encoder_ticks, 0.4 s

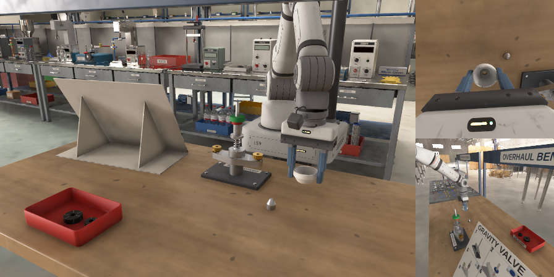R joints -26 33 96 0 51 25, 567 243 103, 0 0 -100, 1 -100 0, 53. Torso joints 505. Base. Camera 1275 421 420, -81 -50 -31, -52 85 -1
1757,2425,3138,2048,2629,2331,53,505,0,0,2048

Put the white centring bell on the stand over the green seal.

1777,2364,3163,2048,2667,2312,50,505,0,0,2048
